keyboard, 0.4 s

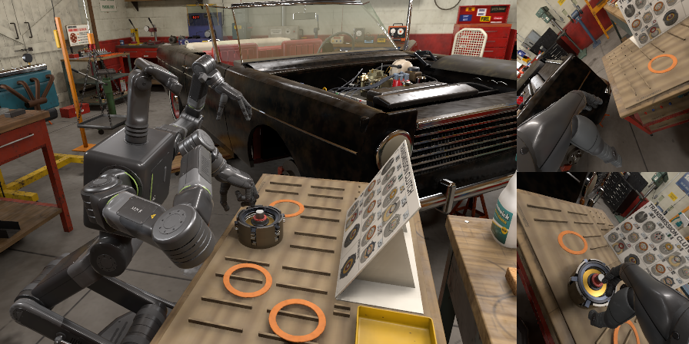R -69 514 951, 0 100 0, 97 0 25, 45, tips 18 12 124, 17 87 126, 4 57 110, -10 40 66, -21 39 60. L -110 390 1446, 0 100 0, -99 0 11, 96, tips 15 12 123, 21 -106 124, 4 -106 125, -13 -107 122, -28 -104 102. Base. Camera 642, -1 40 92, 100 3 0

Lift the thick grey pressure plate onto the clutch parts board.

R> z51 thumb -1 -7 -2 index 4 6 -2 middle 2 26 2
